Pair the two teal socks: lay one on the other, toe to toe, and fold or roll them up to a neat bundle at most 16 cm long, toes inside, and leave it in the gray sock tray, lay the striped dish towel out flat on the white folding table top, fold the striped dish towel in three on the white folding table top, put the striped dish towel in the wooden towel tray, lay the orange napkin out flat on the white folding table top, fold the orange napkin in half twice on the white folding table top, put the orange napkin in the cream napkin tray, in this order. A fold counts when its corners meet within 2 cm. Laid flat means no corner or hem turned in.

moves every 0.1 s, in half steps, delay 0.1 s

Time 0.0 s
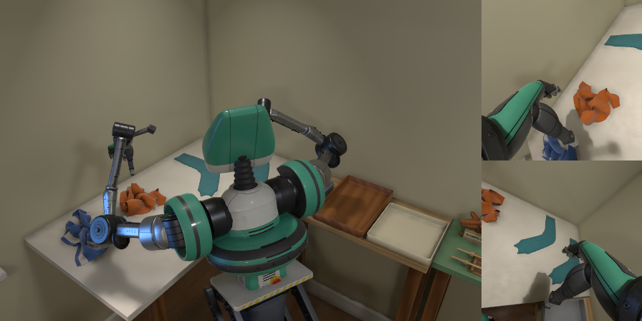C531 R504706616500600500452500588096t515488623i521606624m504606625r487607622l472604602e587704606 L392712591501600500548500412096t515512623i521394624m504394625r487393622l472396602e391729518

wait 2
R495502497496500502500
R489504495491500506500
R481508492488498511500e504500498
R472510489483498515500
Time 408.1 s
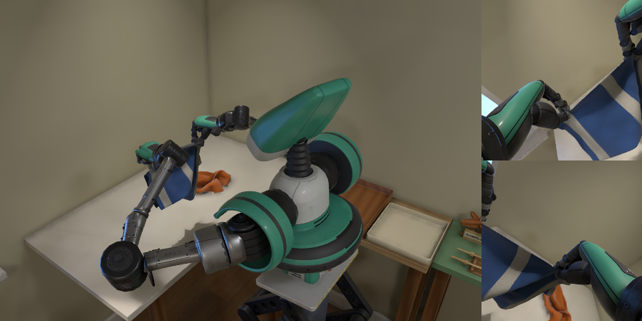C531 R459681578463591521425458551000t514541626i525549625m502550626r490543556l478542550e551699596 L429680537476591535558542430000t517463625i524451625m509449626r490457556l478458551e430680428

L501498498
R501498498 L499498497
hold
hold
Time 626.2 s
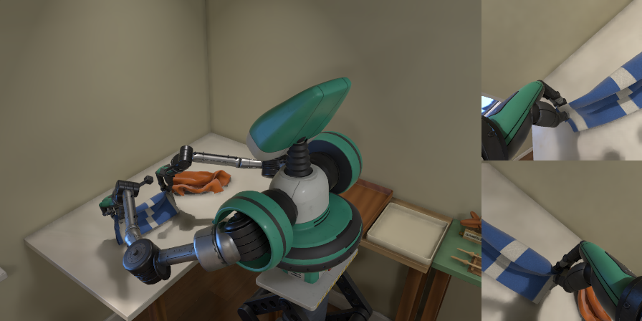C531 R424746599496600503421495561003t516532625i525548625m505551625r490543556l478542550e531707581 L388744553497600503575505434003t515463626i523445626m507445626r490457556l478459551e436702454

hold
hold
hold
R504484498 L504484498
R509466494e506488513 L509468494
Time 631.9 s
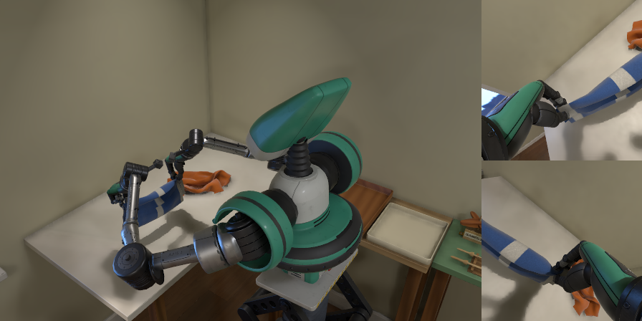C531 R437726589500600501421500561003t516532625i525548625m505551625r490543556l478542550e537705587 L401724543501600501575500433003t515463626i523446626m507445625r490457556l478459551e433697444

hold
hold
hold
hold
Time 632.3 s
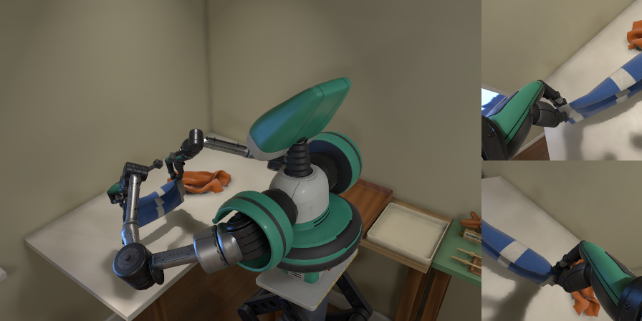C531 R437726589500600501421500561003t516532625i525548625m505551625r490543556l478542550e537705587 L401724543501600501575500433003t515463626i523446626m507445625r490457556l478459551e433697444

hold
hold
hold
hold
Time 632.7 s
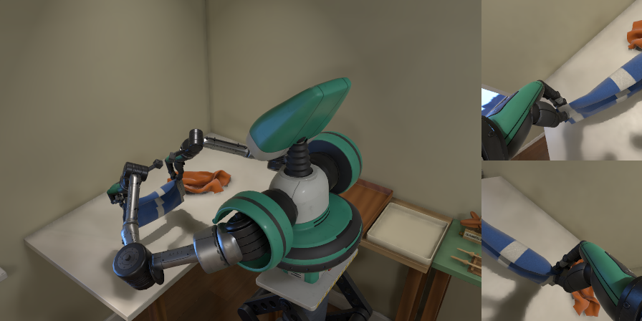C531 R437726589500600501421500561003t516532625i525548625m505551625r490543556l478542550e537705587 L401724543501600501575500433003t515463626i523446626m507445625r490457556l478459551e433697444

hold
hold
hold
R494502506 L495502504
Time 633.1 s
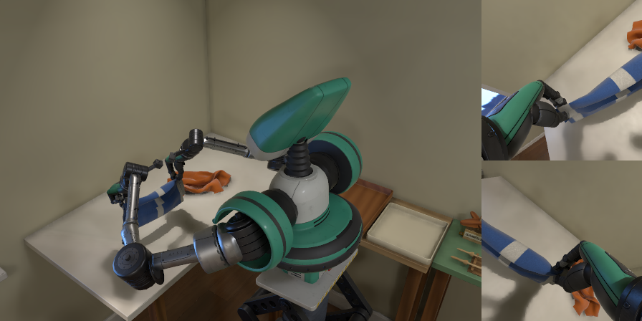C531 R437726589500600501421500561003t516532625i525548625m505551625r490543556l478542550e537705587 L401724543501600501575500433003t515463626i523446626m507445625r490457556l478459551e433697444

R486506510501500503500 L488506507502500501500
R481512514 L483512511502500504500
R477516516502500504500 L481516514
R479516517 L482516512503500502500
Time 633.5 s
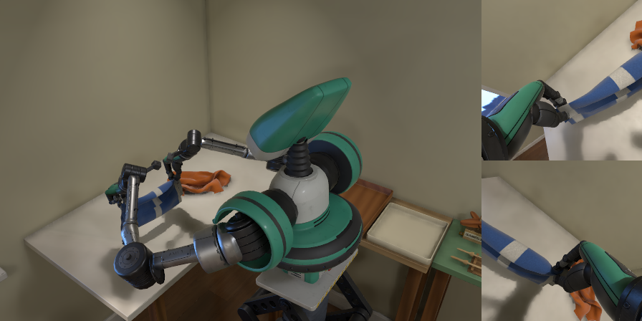C531 R434728591499600501421499561003t516532625i525548625m505551625r490543556l478542550e536705586 L399726544499600501575502433003t515463626i523445626m507445625r490457556l478459551e433697445

R483516515502500504500 L483516511
R485516512502500504500 L487518508502500504500
R487518508502500504500 L490518508504500505500
R490518508502500504500 L492518505502500504500
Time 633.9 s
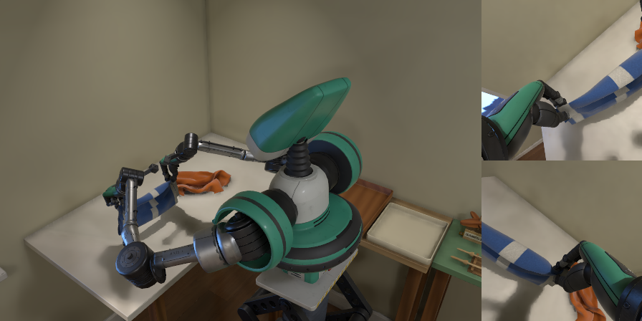C531 R430732594497600502421496561003t516532625i525548625m505551625r490543556l478542550e534705585 L395730547497600503574504433003t515463626i523445626m507445625r490457556l478459551e433698447

R494518506504500505500 L493518503502500504500
R497518505 L496518502502500504500
R499518502503500502500 L497520501503500502500
R500518500 L500520500503500502500
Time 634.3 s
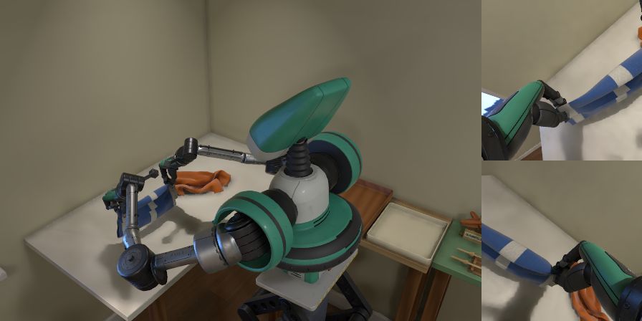C531 R428736596494600505421492561003t516532625i525548625m505551625r490543556l478542550e535707584 L394735548495600505574507433003t515463626i523445626m507445625r490457556l478459551e434701447

R502520497501500503500 L502520497
R508522495 L509522494
R510522492e514506504 L512522493
R514522490 L513522492
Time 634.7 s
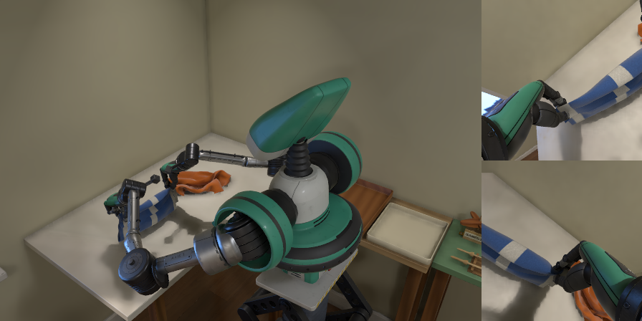C531 R429741595493600505421491561003t516532625i525548625m505551625r490543556l478542550e536709584 L395739547494600506574508434003t515463626i523445626m507445625r490457556l478459551e435702445

R514520490 L512520489
R514518490 L515518488e501502484
R514516490 L515518488
R515518488 L514516490
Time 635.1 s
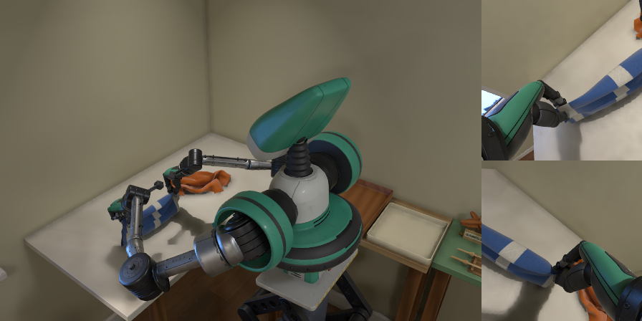C531 R432745592493600505421491561003t516532625i525548625m505551625r490543556l478542550e540711584 L398744544494600506574509434003t515463626i523445626m507445625r490457556l478459551e436704442

R515516488 L517516489
R515514488 L516516486
R518516488 L516516486
R516516486 L516514486
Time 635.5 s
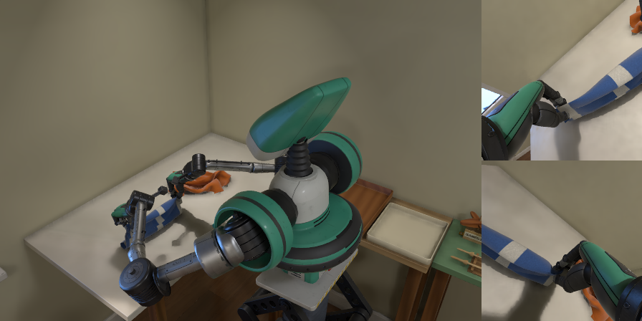C531 R435749590493600505421491561003t516532625i525548625m505551625r490543556l478542550e542713584 L401748542494600506574509434003t515463626i523445626m507445625r490457556l478459551e437705439

R518516488 L518514488
R518514488 L516516486
R516514486 L516514486
R516514486 L518514488
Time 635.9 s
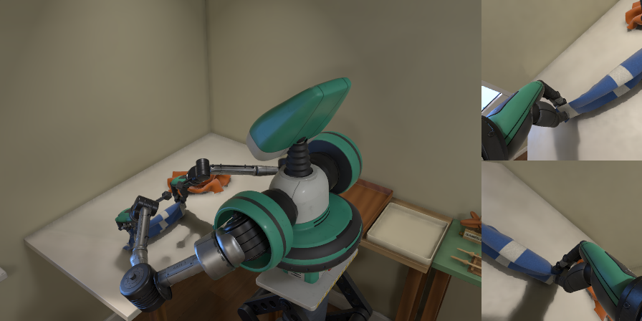C531 R439752587493600505421491561003t516532625i525548625m505551625r490543556l478542550e547716584 L405751539494600506574509434003t515463626i523445626m507445625r490457556l478459551e438707435

R518514488 L518512488
R518514488 L517512485
R519512486 L519512486
R520510484 L519510486
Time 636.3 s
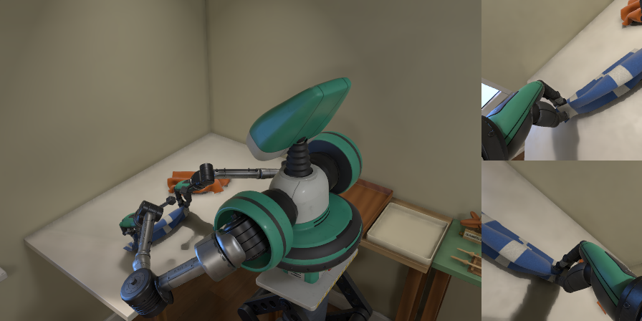C531 R443755585493600505421491561003t516532625i525548625m505551625r490543556l478542550e549717584 L408754537494600506574509434003t515463626i523445626m507445625r490457556l478459551e439708433

R520510484 L520510484
R519508486 L518510483
R516510486 L516510486
R511516490 L512516493
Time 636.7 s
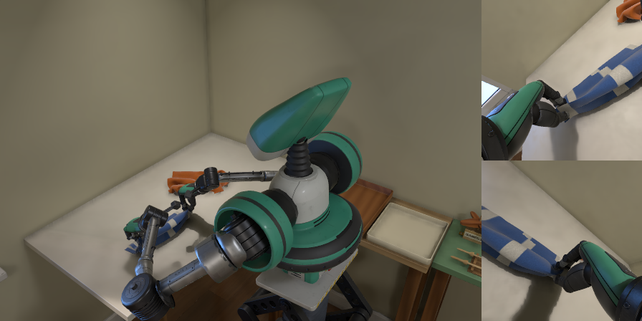C531 R447757581493600505421491561003t516532625i525548625m505551625r490543556l478542550e553719584 L412756533494600506574509434003t515463626i523445626m507445625r490457556l478459551e440708429

R506520494 L505524496
R504524498 L502528497e501502498
R504524498 L502528497
R505518496 L505520496
